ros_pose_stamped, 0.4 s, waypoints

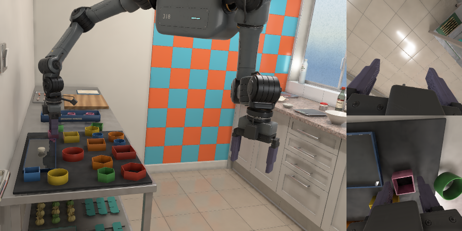R 304 -496 46, 0 0 -100, -42 -91 0, 51. L 273 421 190, 0 0 -100, 0 -100 0, 94. Base. Camera 1080 726 524, -78 -57 -26, -61 79 9
right_pose: {position: {x: 0.3036, y: -0.4959, z: 0.0457}, orientation: {x: 0.977, y: -0.215, z: 0.000, w: 0.001}}
right_gripper: {position: 0.0506}
left_pose: {position: {x: 0.2732, y: 0.4209, z: 0.1896}, orientation: {x: 1.000, y: 0.000, z: 0.000, w: 0.000}}
left_gripper: {position: 0.0940}
base: {forward: 0.0000, left: 0.0000, turn_left: 0.000}

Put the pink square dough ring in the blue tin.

right_pose: {position: {x: 0.3036, y: -0.4959, z: 0.0397}, orientation: {x: 0.976, y: -0.216, z: 0.000, w: 0.001}}
left_pose: {position: {x: 0.2733, y: 0.4207, z: 0.1903}, orientation: {x: 1.000, y: 0.000, z: 0.000, w: 0.000}}
